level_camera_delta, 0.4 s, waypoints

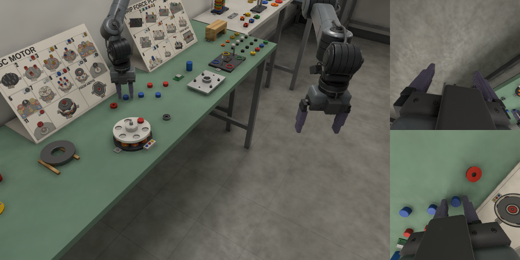R -269 766 1109, 0 100 0, -99 0 -12, 38. L 354 560 674, 0 100 0, -100 0 0, 94. Base. Camera 788, 2 65 76, 100 -3 0

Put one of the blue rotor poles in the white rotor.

R500500501500500500481 L500500500 B500500500
